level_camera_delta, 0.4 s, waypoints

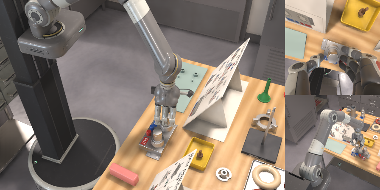R 61 1088 974, 0 100 0, -20 0 -98, 50, tips 0 -38 176, 30 35 178, 0 35 178, -30 35 178. Camera 1206, -3 70 71, 100 4 0

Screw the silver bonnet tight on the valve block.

R498500501500392500501t500499500i500499500m500501501r500500500
